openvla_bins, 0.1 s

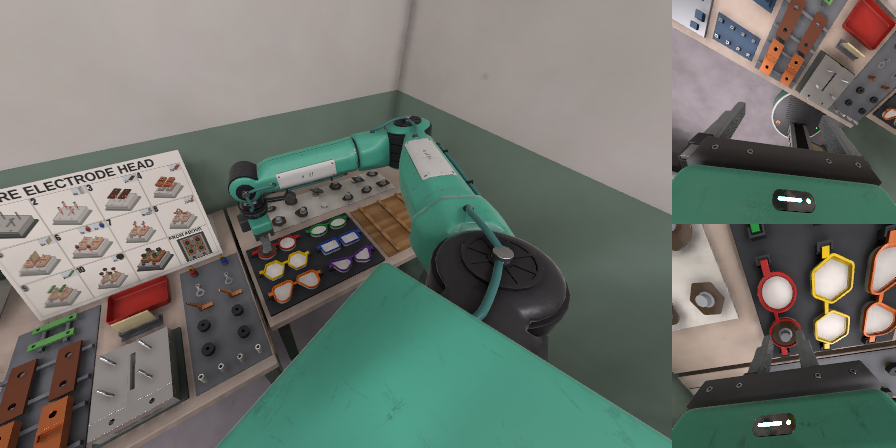R -199 52 694, 0 70 72, 48 63 -61, 34. L -484 199 211, 0 70 71, 65 -54 53, 110. Base. Head -49 45. Camera 582, 0 -70 -71

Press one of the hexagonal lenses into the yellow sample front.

130 114 134 128 128 128 84 128 128 128 128 128 128 255 128 128 128 128 128
